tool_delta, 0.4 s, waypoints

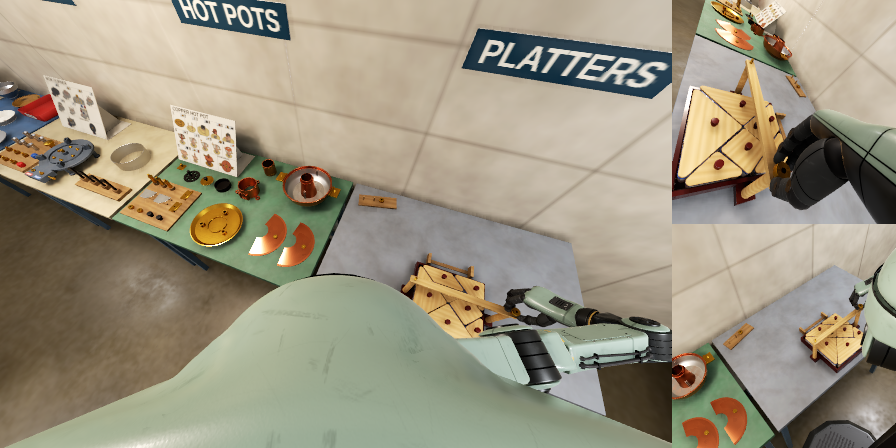R 591 772 148, 0 100 0, -49 0 87, 19, tips 20 38 148, 31 75 150, 8 77 150, -13 49 76. Base. Camera 1774, 0 84 53, 100 0 0

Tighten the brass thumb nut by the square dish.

R501500500500500524484t501516495i498491497m499491497r500501495 B500500500
